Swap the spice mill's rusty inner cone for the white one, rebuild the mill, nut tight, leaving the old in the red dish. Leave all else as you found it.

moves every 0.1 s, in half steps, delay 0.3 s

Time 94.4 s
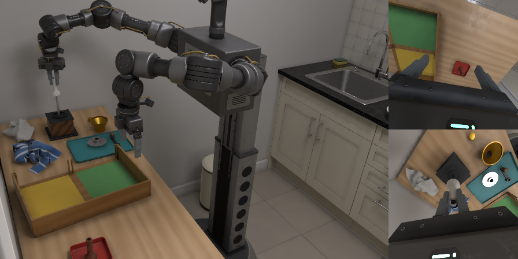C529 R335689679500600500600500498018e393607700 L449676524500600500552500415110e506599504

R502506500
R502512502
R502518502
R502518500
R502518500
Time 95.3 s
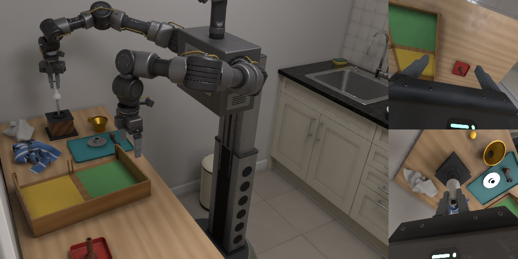C529 R336693679500600500600500498018e393609701 L449676524500600500552500415110e506599504

hold
hold
R502514500
R502532500
R500550500e492538502
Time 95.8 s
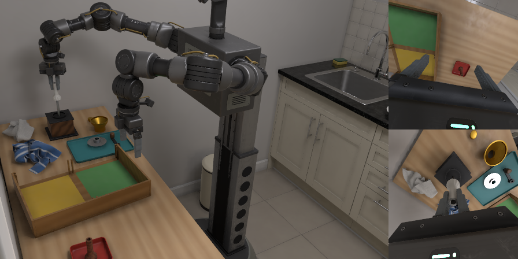C529 R336695680500600500600500498018e393610701 L449676524500600500552500415110e506599504

R500560498
R500566498
R502568498e494550500
R502560498e494550502
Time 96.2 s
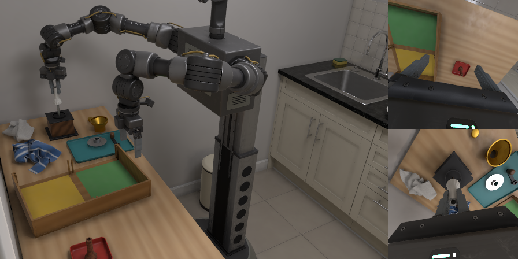C529 R336702680500600500600500498018e392614702 L449676524500600500552500415110e506599504

R502550500e496540502
R502536498e498524498
R502524498
R502510498
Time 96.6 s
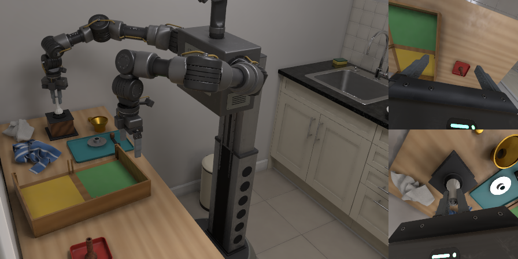C529 R336714680500600500600500498018e390624701 L449676524500600500552500415110e506599504

hold
hold
hold
R502504498500500500527
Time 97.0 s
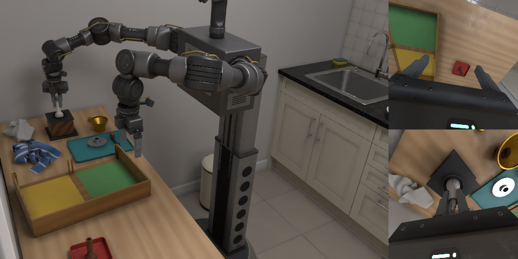C529 R336718680500600500600500498018e390627701 L449676524500600500552500415110e506599504

hold
hold
hold
hold
hold
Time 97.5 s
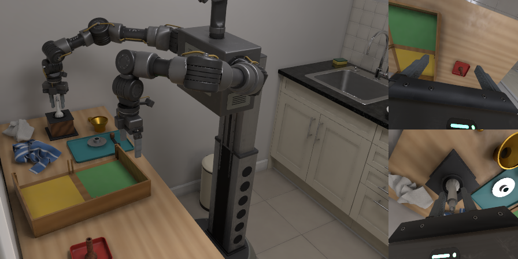C529 R336719679500600500600500498044e390628701 L449676524500600500552500415110e506599504

R500490500
R500476500
R502450498
R504422498
R508412500500500500540
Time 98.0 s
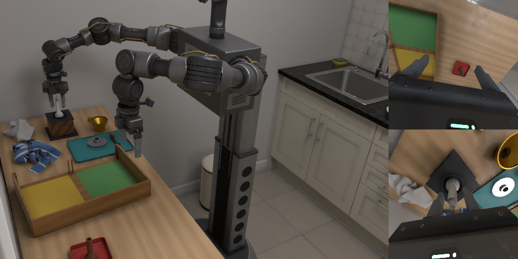C529 R336718679500600500600500498045e390627701 L449676524500600500552500415110e506599504

R518428504500500500540
R538456510500500500540
R568480515500500498540
R594496519500500498533e529486598
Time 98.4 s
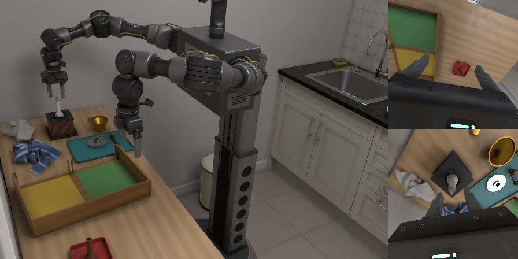C529 R337703679499600500600501498056e391619703 L449676524500600500552500415110e506599504

R612504521e535494602
R618514523e537508598
R616526523e535518586
R604544523
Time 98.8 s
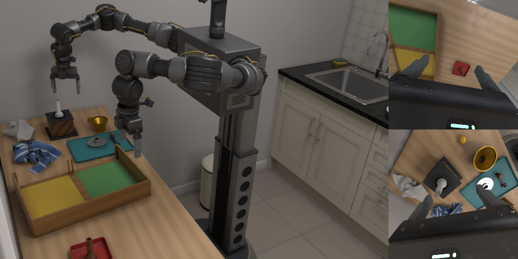C529 R351700682500600500600500498110e395615718 L449676524500600500552500415110e506599504

R590564521
R572584517
R554596511
R536602508
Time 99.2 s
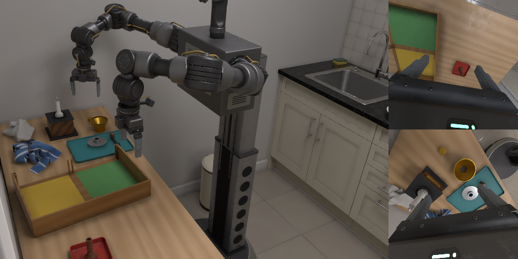C529 R373706687499600500600501498110e402617735 L449676524500600500552500415110e506599504

R524602504
R512588502
R506562500
R502534500
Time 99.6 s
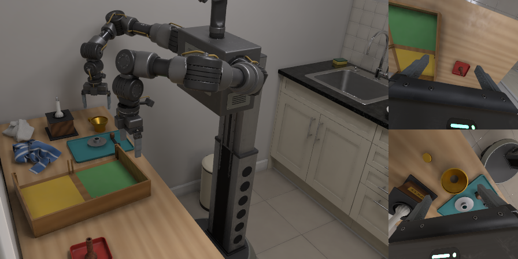C529 R382725689500600500600500498110e403626739 L449676524500600500552500415110e506599504

hold
hold
hold
hold
